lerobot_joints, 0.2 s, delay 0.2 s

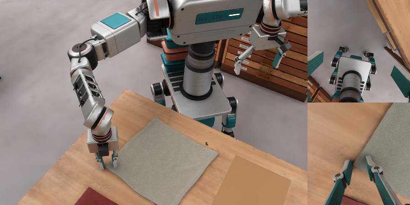R joints 93 62 -77 73 -135 118 -25, 613 -571 21, 1 0 -100, 10 100 0, 32. L joints 126 15 -86 94 -105 122 -140, 471 28 231, 0 0 -100, 0 -100 0, 144. Torso joints 210. Camera 1222 -549 1009, -65 16 -74, 23 97 0
{"right_j1.pos": 92.9, "right_j2.pos": 62.4, "right_j3.pos": -77.1, "right_j4.pos": 72.6, "right_j5.pos": -134.8, "right_j6.pos": 118.2, "right_j7.pos": -24.7, "right_grip.pos": 22, "left_j1.pos": 126.1, "left_j2.pos": 14.8, "left_j3.pos": -85.6, "left_j4.pos": 94.3, "left_j5.pos": -104.9, "left_j6.pos": 122.3, "left_j7.pos": -139.5, "left_grip.pos": 100, "t1.pos": 209.9}

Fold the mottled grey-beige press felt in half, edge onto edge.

{"right_j1.pos": 92.6, "right_j2.pos": 62.5, "right_j3.pos": -77.1, "right_j4.pos": 72.7, "right_j5.pos": -135.0, "right_j6.pos": 117.8, "right_j7.pos": -24.3, "right_grip.pos": 0, "left_j1.pos": 126.2, "left_j2.pos": 14.7, "left_j3.pos": -85.6, "left_j4.pos": 94.1, "left_j5.pos": -104.9, "left_j6.pos": 122.3, "left_j7.pos": -139.6, "left_grip.pos": 100, "t1.pos": 209.4}
